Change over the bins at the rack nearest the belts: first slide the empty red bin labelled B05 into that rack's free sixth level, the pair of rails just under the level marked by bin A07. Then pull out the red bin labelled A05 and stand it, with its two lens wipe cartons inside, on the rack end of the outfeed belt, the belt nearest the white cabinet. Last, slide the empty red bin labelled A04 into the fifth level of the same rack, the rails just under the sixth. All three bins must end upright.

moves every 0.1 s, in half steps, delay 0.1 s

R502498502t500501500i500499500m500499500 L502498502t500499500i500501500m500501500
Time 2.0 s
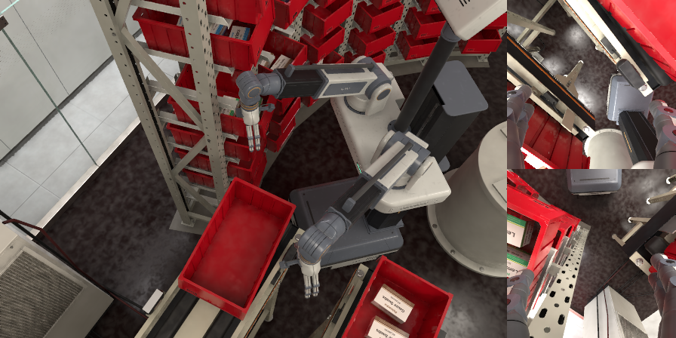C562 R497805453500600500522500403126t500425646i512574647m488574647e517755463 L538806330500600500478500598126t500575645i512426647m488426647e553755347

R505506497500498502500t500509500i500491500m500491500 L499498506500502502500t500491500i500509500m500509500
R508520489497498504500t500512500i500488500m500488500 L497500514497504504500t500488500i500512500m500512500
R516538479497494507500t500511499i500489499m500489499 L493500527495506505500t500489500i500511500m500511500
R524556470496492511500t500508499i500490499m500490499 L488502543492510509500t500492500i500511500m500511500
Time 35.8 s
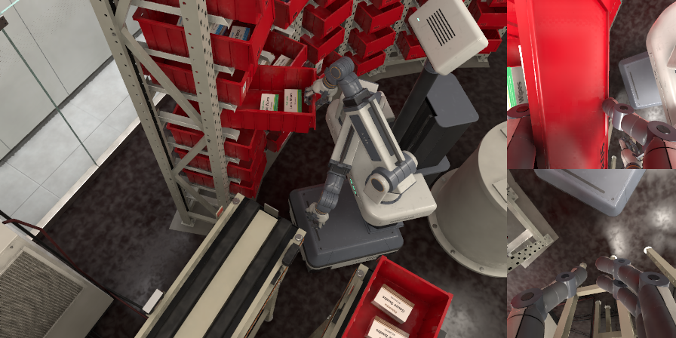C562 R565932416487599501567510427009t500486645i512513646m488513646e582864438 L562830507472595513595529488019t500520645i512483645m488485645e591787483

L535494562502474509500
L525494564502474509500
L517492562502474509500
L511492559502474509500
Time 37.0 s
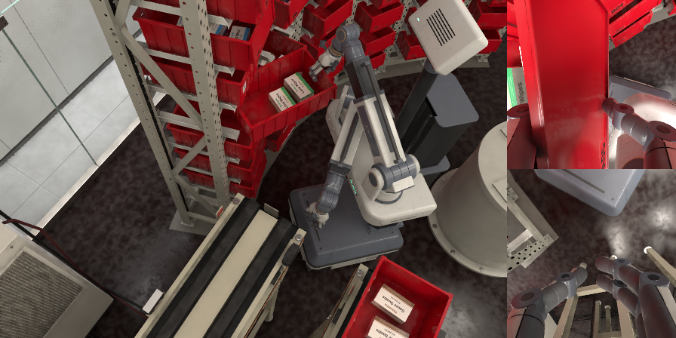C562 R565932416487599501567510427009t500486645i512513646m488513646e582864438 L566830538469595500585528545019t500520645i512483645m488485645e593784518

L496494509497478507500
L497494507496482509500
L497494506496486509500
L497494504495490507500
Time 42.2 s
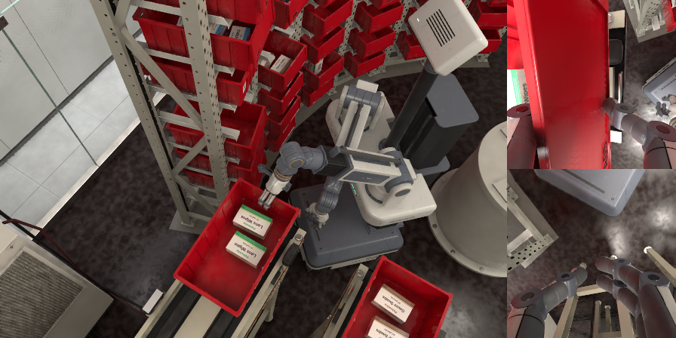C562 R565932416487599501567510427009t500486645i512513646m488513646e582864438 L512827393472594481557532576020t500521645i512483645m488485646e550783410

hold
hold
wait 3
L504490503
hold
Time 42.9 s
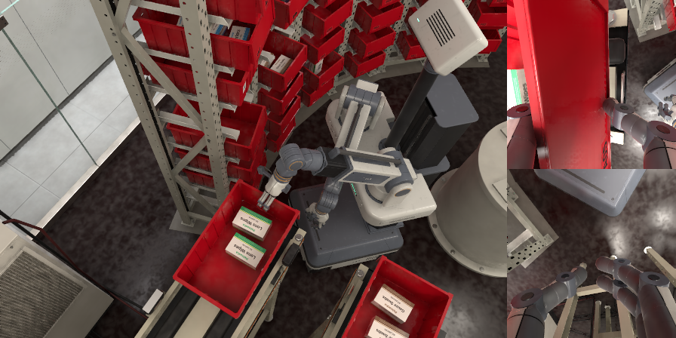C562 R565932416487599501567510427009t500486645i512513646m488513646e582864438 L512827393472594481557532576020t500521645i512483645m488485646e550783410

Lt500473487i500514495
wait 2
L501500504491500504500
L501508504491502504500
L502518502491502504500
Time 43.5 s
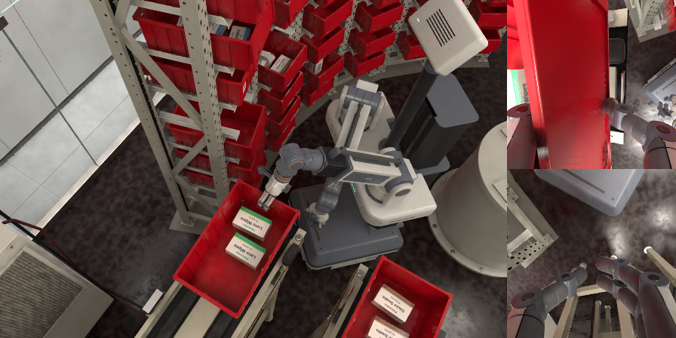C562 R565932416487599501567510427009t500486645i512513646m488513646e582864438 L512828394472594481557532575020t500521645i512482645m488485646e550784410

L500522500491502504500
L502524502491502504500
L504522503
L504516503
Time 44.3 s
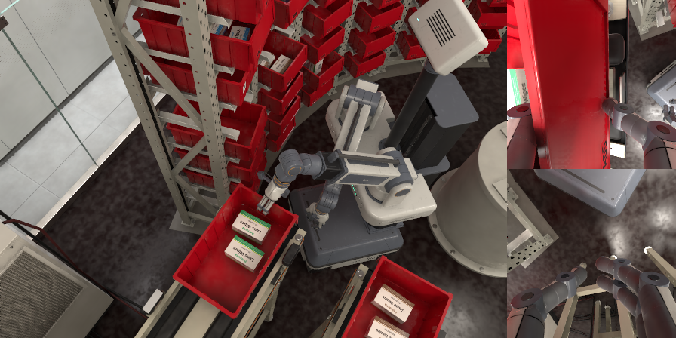C562 R565932416487599501567510427009t500486645i512513646m488513646e582864438 L512837393472594480558534574019t500520645i512482646m488485646e551792411

hold
hold
L502500502500500498500t500478491i500511496m500506498
L502498502t500492498i500504499m500502500
L504486503496500501500t500502500i500499500m500499500
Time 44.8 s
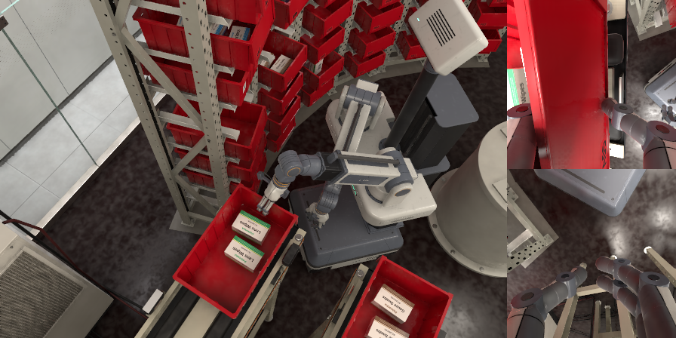C562 R565932416487599501567510427009t500486645i512513646m488513646e582864438 L512838394473595482559531575020t500520645i512482646m488484647e550792410

L506474503493498503500t500503500i500498500m500498500
L507454503491496504500t500504500i500497500m500497500
L509440508489496504500t500505500i500497499m500496499
L513426519487496506500t500512500i500487500m500485500
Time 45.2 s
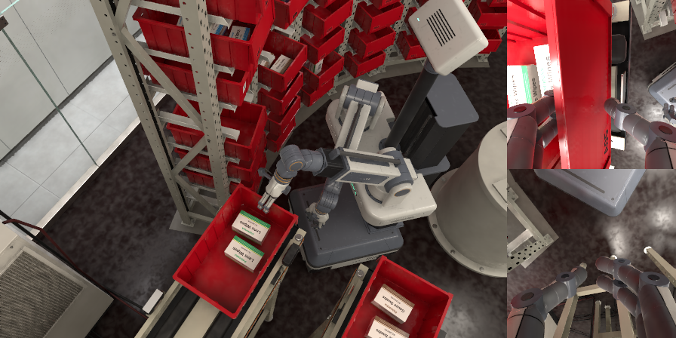C562 R565932416487599501567510427009t500486645i512513646m488513646e582864438 L513829394471593475556537574028t500524645i512478646m488481647e551786413

L516418534487498506500t500514500i500480499m500479499
L516432558489510504500i500481499m500480498
L508458579494520501500i500491500m500488499
L497482591498528500500i500500501m500498500
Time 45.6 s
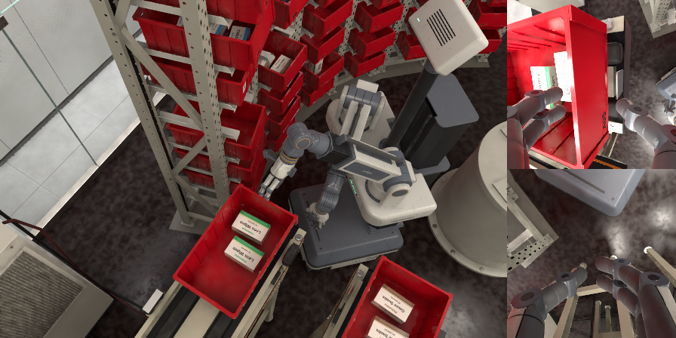C562 R565932416487599501567510427009t500486645i512513646m488513646e582864438 L515816405467589470559544567062t500538645i512458646m488459646e555777424

L493494594502534498500i500504501m500503501
L492500596502534498500i500504500
L494500599502534498500
L494498599502536498500
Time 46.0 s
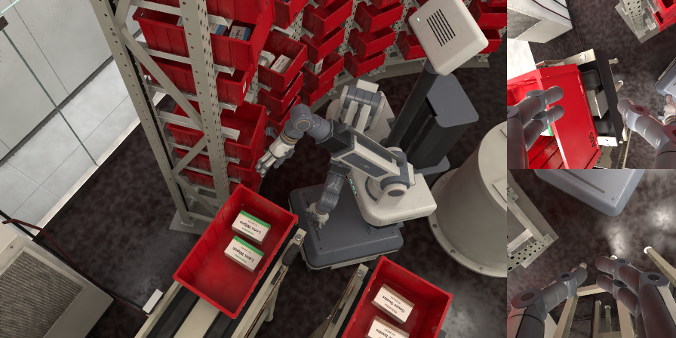C562 R565932416487599501567510427009t500486645i512513646m488513646e582864438 L513815426461590480574543551060t500538645i512461646m488461647e556776436

L495498595504536501500m500501500
L498498595504534501500
L500498598502534498500
L499496602502536498500
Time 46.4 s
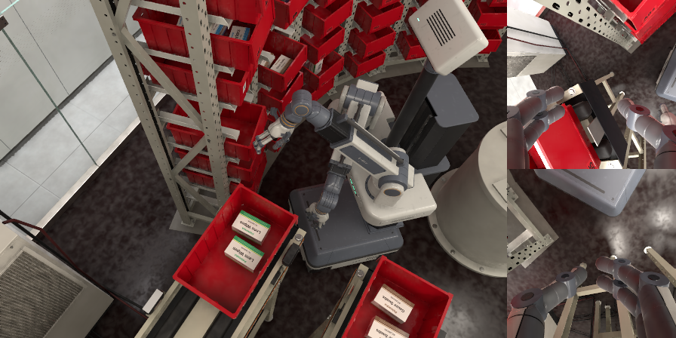C562 R565932416487599501567510427009t500486645i512513646m488513646e582864438 L512815447458590492585542531059t500538645i512462646m488462647e556776447

L499496602502536500500
L500498600504534501500
L500498598504534501500
L502496598502534500500
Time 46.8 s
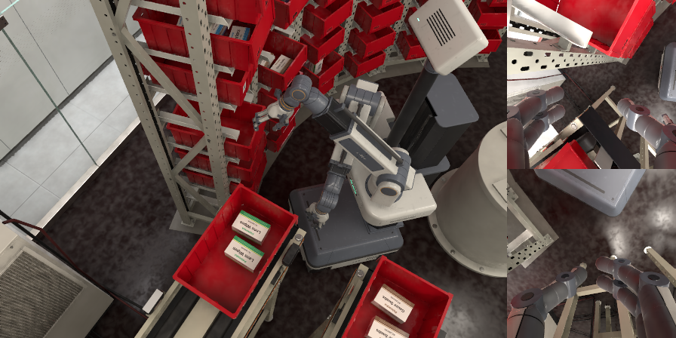C562 R565932416487599501567510427009t500486645i512513646m488513646e582864438 L511815469457590504590542508059t500538645i512462646m488462647e556775459

L504494598502536500500
L504492596504534501500
L503492592504532501500
L503494580502528500500
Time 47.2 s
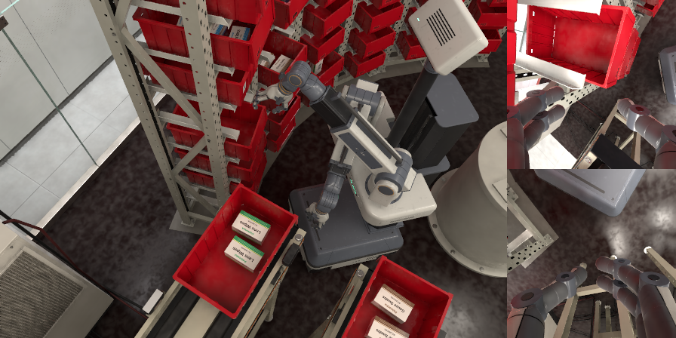C562 R565932416487599501567510427009t500486645i512513646m488513646e582864438 L512814490460590515589542486059t500538645i512462646m488462647e554774471

L502496564502522502500
L502498545502516502500
L502498531502512500500
L501496516
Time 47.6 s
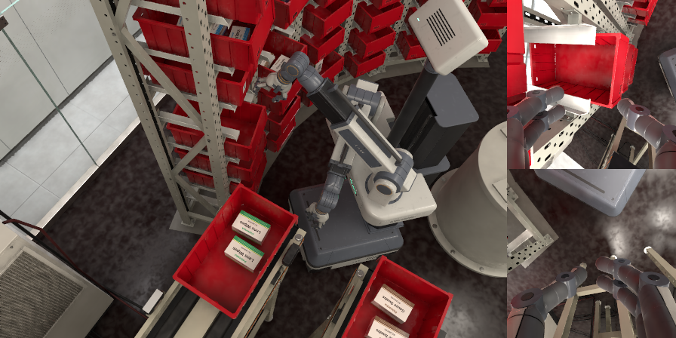C562 R565932416487599501567510427009t500486645i512513646m488513646e582864438 L512814501461590521587543475059t500538645i512462646m488462647e553773477

hold
L502498500
hold
hold
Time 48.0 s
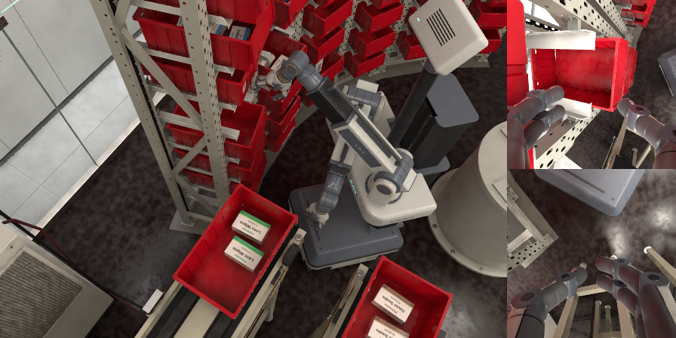C562 R565932416487599501567510427009t500486645i512513646m488513646e582864438 L512814502461590522586543474059t500538645i512462646m488462647e553773477

hold
L498498498
hold
L500500498
hold
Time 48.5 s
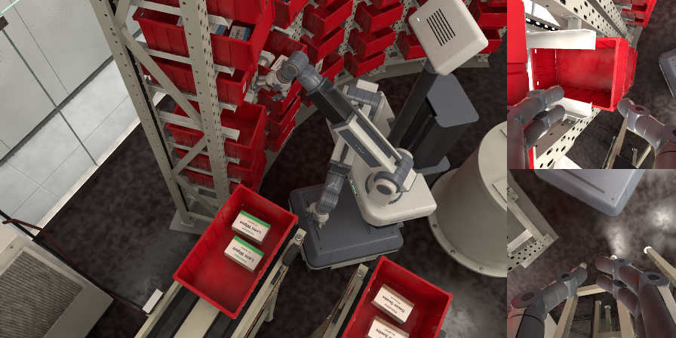C562 R565932416487599501567510427009t500486645i512513646m488513646e582864438 L512814501461590522586543474059t500538645i512462646m488462647e553773477

hold
hold
R500502500 L500500500
R500508500e502510502 L500508500e500510500
R500518500e502520502 L502518500e500522500
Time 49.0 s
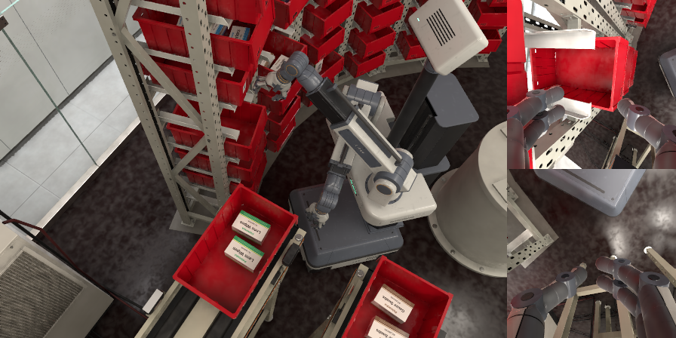C562 R565933416487599501567510427009t500486645i512513646m488513646e582865438 L512815501461590522586543474059t500538645i512462646m488462647e553774477

R500530500e502532502 L502530500e502532500
R502540500e502540502 L502538500e500542500
R502544500e502546502 L500546500e500546500
R500538500e502540502 L500540500e500542500
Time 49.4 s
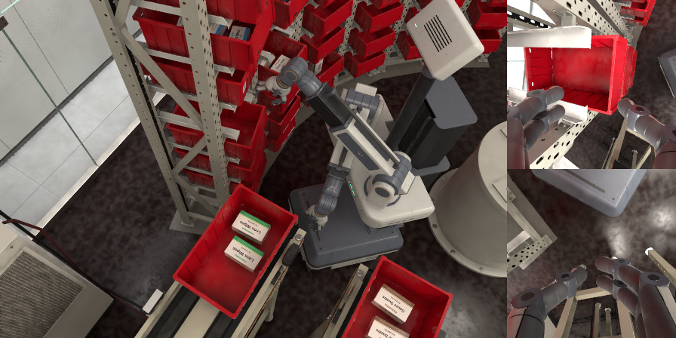C562 R565942416487599501567510427009t500486645i512513646m488513646e582873438 L512823501461590522586543474059t500538645i512462646m488462647e553783477

R500534500e500536502 L500534500e500536500
R500536500e502538502 L502534500e500538500
R500538500e502540502 L502538500e500542500
R500540500e500542500 L502540500e500542500
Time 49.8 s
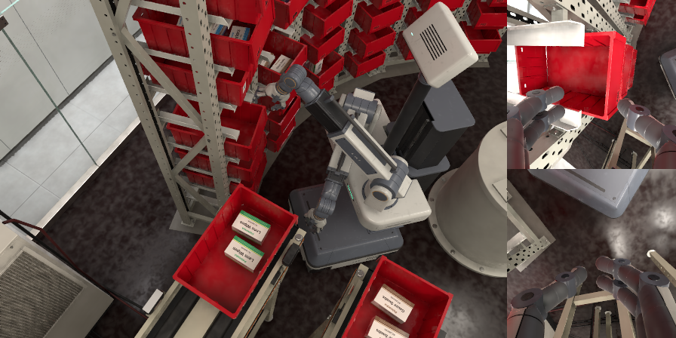C562 R565950416487599501567510427009t500486645i512513646m488513646e582881438 L512832501461590522586543474059t500538645i512462646m488462647e553791477

R500538500e502540502 L500538500e500540500
R500532500e502534502 L500532500e500536500
R502536500e502540502 L500538500e500540500
R502542500e502544502 L502542500e502544500
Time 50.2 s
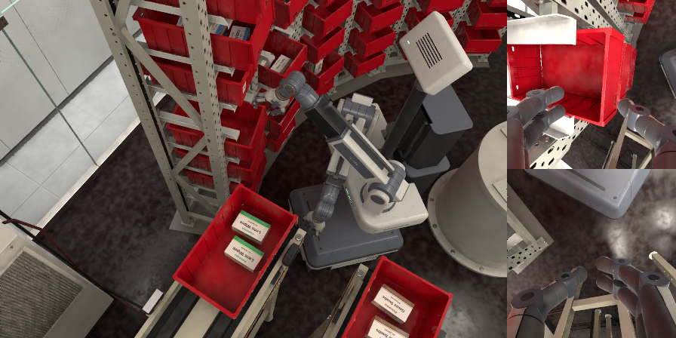C562 R565958416487599501567510427009t500486645i512513646m488513646e582890438 L512840501461590522586543474059t500538645i512462646m488462647e553800477

R500542500e502544502 L502542500e502544498
R500540500e502544500 L502540500e500542500
R500540500e502542502 L500540500e500542500
R500538500e500540502 L500538500e500540500
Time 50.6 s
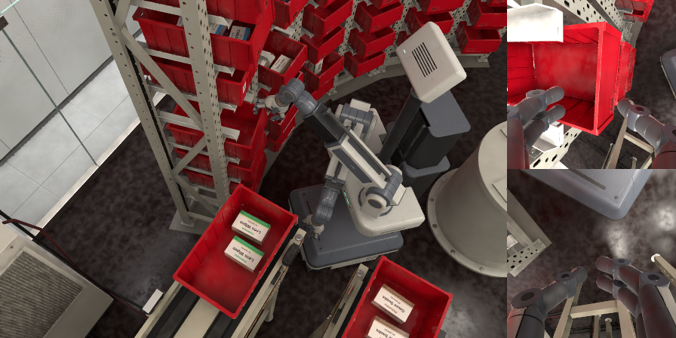C562 R565968416487599501567510427009t500486645i512513646m488513646e582899438 L512850501461590522586543474059t500538645i512462646m488462647e553809477

R500538500e502540502 L500538500e500540500
R500532500e502536502 L502532500e500536500
R502536500e502538502 L502536500e500540500
R502540500e502542502 L502540500e500544500
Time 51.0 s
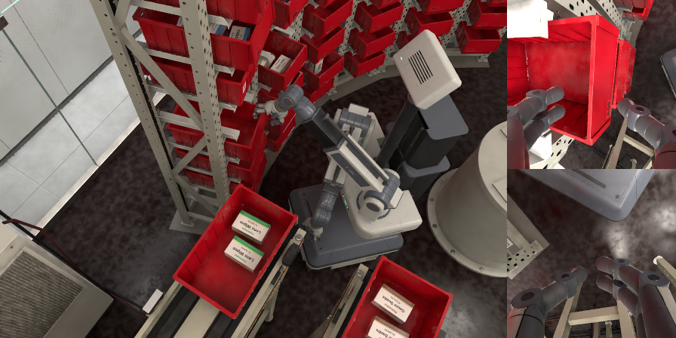C562 R565976416487599501567510427009t500486645i512513646m488513646e582907438 L512858501461590522586543474059t500538645i512462646m488462647e553817477

R500536500e502540500 L500536500e500538500
R500524500e502528502 L500524500e500528500
R500512500 L500512500
hold
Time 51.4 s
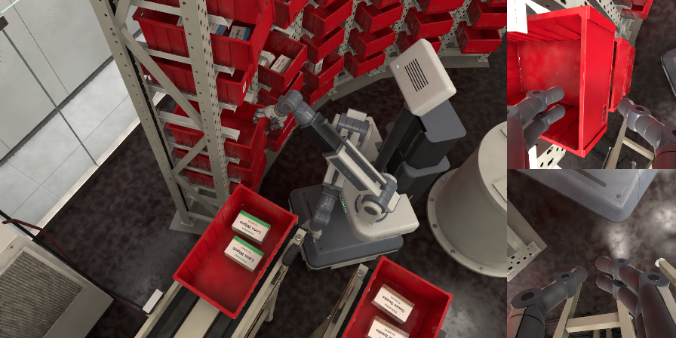C562 R565982416487599501567510427009t500486645i512513646m488513646e582913438 L512864501462590522586543474059t500538645i512462646m488462647e553823477

hold
hold
hold
L495508503500500498500
L489520506499502496500
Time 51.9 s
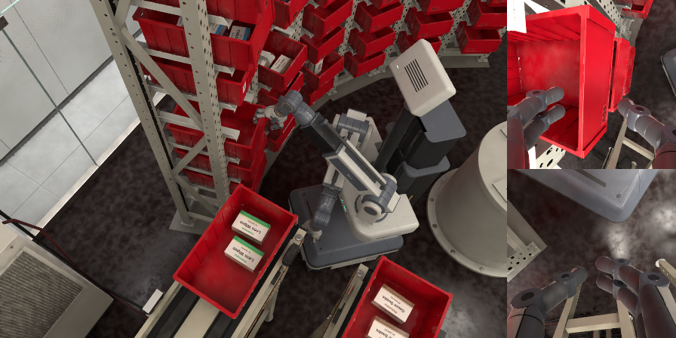C562 R565982416487599501567510427009t500486645i512513646m488513646e582914438 L512864501462590522586543474059t500538645i512462646m488462647e552824477

L480534508498502491500
L476548510498504489500
L478562508498504487500
L483570505497504485500
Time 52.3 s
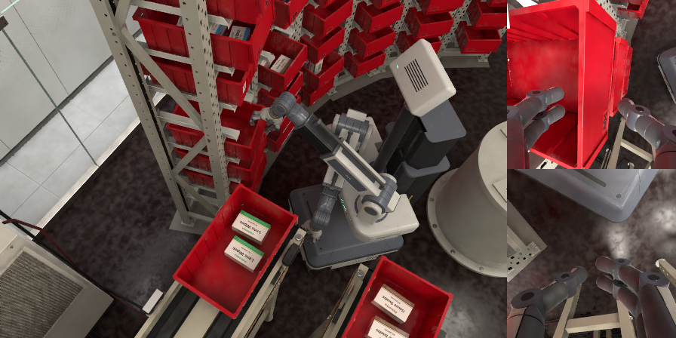C562 R565982416487599501567510427009t500486645i512513646m488513646e582914438 L507873503468592522588537472059t500538645i512462646m488462647e544831479

L487568504496502487500
L491562502496502489500
L496546501496502491500
L498530502497502493500
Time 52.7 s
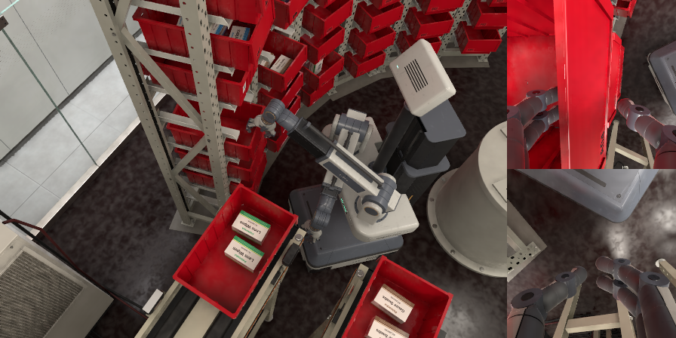C562 R565982416487599501567510427009t500486645i512513646m488513646e582914438 L505887504477596519591528469059t500538645i512462646m488462647e538840481

L498514502
L500504500
hold
hold
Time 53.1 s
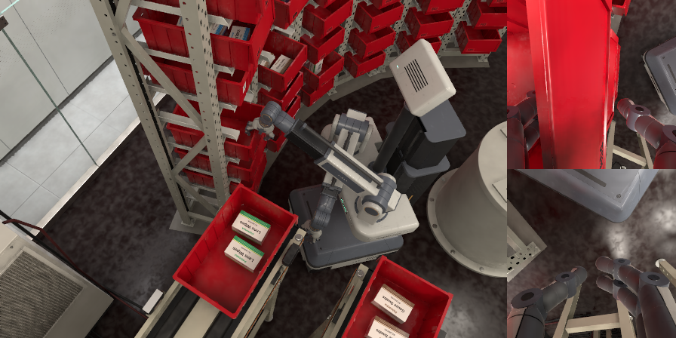C562 R565982416487599501567510427009t500486645i512513646m488513646e582914438 L504890504480596519591525469059t500538645i512462646m488462647e537842481

Lt500496500i500504500m500504500
Lt500495500i500505500m500505500
Lm500505500
Lt500495500i500505500m500505500
Lt500495500i500505500m500505500
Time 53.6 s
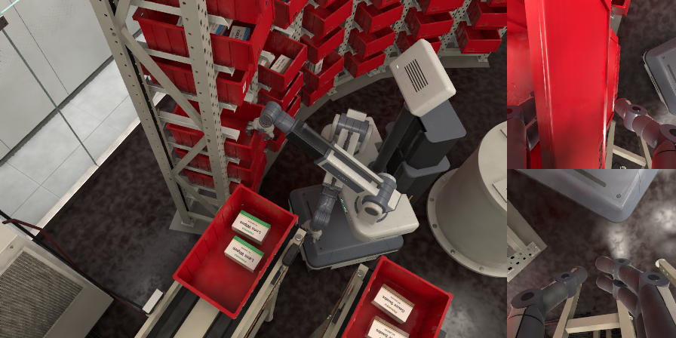C562 R565982416487599501567510427009t500486645i512513646m488513646e582914438 L505890504480596519591526469050t500534645i512466646m488467647e537841481

Lt500495500i500505500m500505500
Lt500495500i500505500m500505500
Lt500496500i500505500m500505500
Lt500496500i500505500m500505500
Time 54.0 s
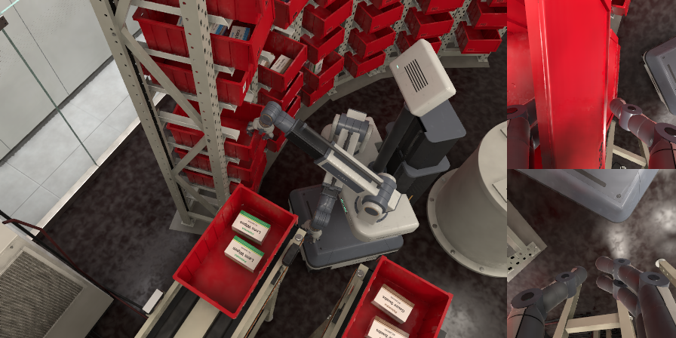C562 R565982416487599501567510427009t500486645i512513646m488513646e582914438 L505890504480596519591526469038t500528645i512472646m488473647e537841481

Lt500496500i500504500m500505500
Lt500496500i500504500m500505500
Lt500496500i500504500m500505500
Lt500496500i500504500m500505500
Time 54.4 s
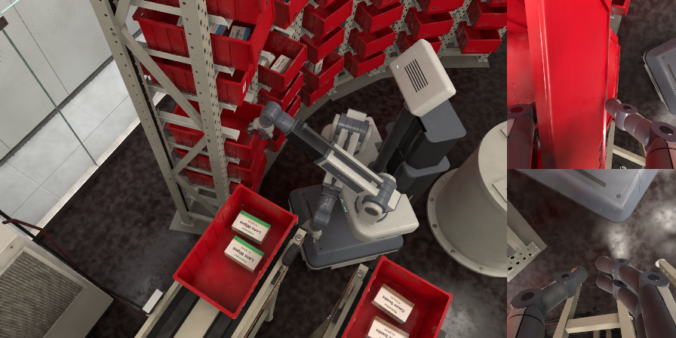C562 R565982416487599501567510427009t500486645i512513646m488513646e582914438 L505890504480596519591526469028t500523645i512477646m488478647e537841481

Lt500501500i500504500m500505500
Lt500501500i500504500m500505500
Li500504500m500505500
Li500504500m500502500
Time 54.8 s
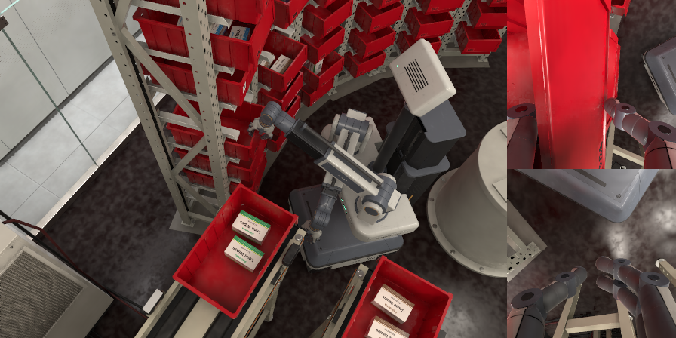C562 R565982416487599501567510427009t500486645i512513646m488513646e582914438 L504890504480596519591526469023t500523645i512482647m488484647e537841481

Li500499500
Lt500491497i500506498m500507497
Lt500482493i500513495m500514494
Lt500476489i500518492m500519491
L509496498t500478490m500519492
L520492493i500517493
L534490490502500502500
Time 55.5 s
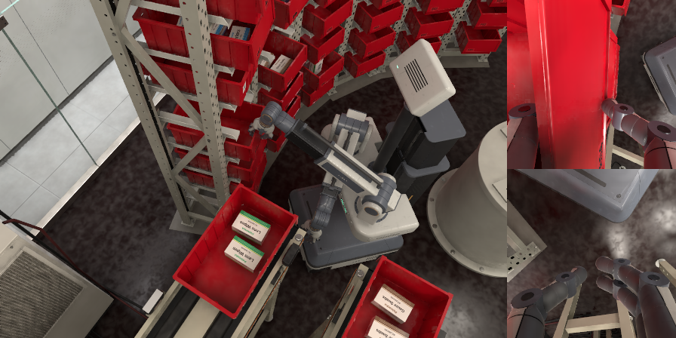C562 R565982416487599501567510427009t500486645i512513646m488513646e582914438 L506890503480596519592525469018t500520644i512484646m488486646e539841480

L547486488501502504500
L558484482501502504500
L567480480501502504500
L570480476
